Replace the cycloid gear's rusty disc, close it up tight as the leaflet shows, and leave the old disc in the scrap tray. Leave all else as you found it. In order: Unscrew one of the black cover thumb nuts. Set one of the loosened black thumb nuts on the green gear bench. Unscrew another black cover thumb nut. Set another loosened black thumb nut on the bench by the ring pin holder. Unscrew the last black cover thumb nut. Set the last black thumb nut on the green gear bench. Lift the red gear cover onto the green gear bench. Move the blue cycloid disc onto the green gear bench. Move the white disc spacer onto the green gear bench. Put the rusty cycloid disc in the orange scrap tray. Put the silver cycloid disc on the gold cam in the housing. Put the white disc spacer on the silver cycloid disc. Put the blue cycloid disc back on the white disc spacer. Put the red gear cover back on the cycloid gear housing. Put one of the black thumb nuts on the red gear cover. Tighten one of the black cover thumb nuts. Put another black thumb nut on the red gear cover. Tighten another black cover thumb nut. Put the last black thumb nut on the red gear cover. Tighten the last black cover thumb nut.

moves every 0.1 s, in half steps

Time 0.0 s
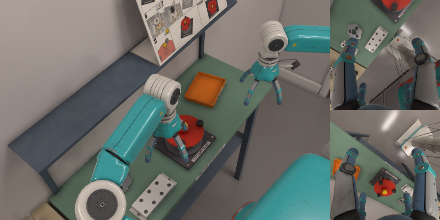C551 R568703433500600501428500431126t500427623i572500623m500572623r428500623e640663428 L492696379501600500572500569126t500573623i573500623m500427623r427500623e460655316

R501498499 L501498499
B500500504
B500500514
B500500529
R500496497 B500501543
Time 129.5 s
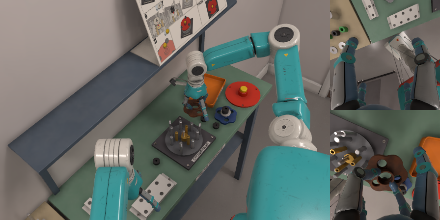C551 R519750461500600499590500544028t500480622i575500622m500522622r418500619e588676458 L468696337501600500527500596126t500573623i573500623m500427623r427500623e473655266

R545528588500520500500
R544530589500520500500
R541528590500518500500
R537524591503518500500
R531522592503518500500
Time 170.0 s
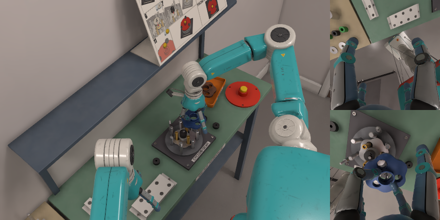C551 R512746440500600499588500547028t500481622i580500620m500522622r417500619e581677458 L468696337501600500527500596126t500573623i573500623m500427623r427500623e473655266

R448522459499484501500
R476526479499490501500
R494516492
R500502497501498501500
hold
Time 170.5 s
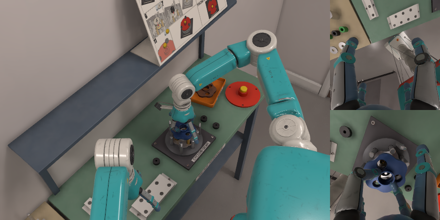C551 R504751434500600499583500555028t500481622i580500620m500522622r417500619e571682459 L468696337501600500527500596126t500573623i573500623m500427623r427500623e473655266

hold
hold
R503496497
R501500496500498500500
R501504496
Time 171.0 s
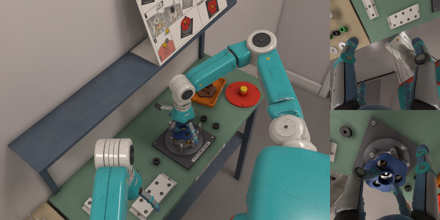C551 R504752434500600500583500556028t500481622i580500620m500522622r417500619e571682459 L468696337501600500527500596126t500573623i573500623m500427623r427500623e473655266

R501506499
R503506500
R503506500
R501506499
R501506499
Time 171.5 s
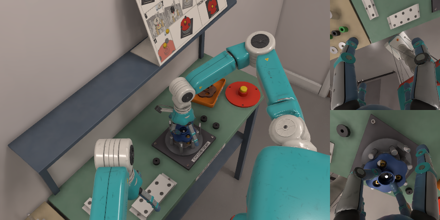C551 R504755434500600500583500556028t500481622i580500620m500522622r417500619e570683459 L468696337501600500527500596126t500573623i573500623m500427623r427500623e473655266

R501506499
R501506499
R501506499
R501506499
R503504500
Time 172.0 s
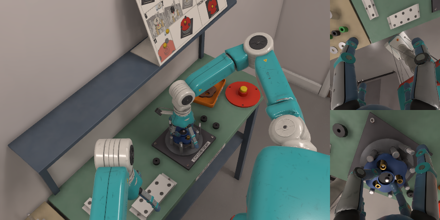C551 R504758434500600500583500556028t500481622i580500620m500522622r417500619e570685459 L468696337501600500527500596126t500573623i573500623m500427623r427500623e473655266

R503502500
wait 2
Rt500523487i499500500m500467478
R501498501t500511495m500482492
Rt500499500i501500500m500500501
Rt500499500i501500500m500501500
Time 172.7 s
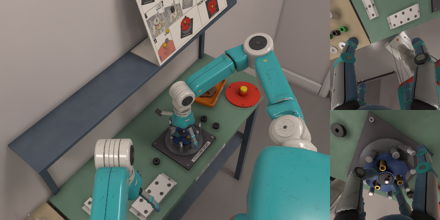C551 R504759434500600500583500556031t500479622i581500620m500523622r417500619e570685459 L468696336501600500527500596126t500573623i573500623m500427623r427500623e473655266

Rt500498500m500503500
R501498499t500498499
R501498499m500502500
Rm500502500
hold
Rm500501500
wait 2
R501496499
